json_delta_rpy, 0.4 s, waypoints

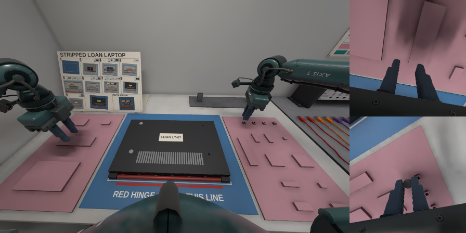R 489 -332 66, 0 0 -100, 94 -33 0, 14. L 392 351 90, 0 0 -100, 100 -7 0, 28. Base. Head -2 41. Camera 113 -3 402, 75 -3 -66, -4 -100 0

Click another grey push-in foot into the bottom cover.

{"right": {"position": {"x": -7.9, "y": 122.8, "z": 0.9}, "rotation": {"roll": -0.1, "pitch": -0.2, "yaw": 0.1}, "grip": 0.00}, "left": {"position": {"x": -0.4, "y": -0.7, "z": 0.2}}, "head": {"pan": 0.2, "tilt": 0.0}}
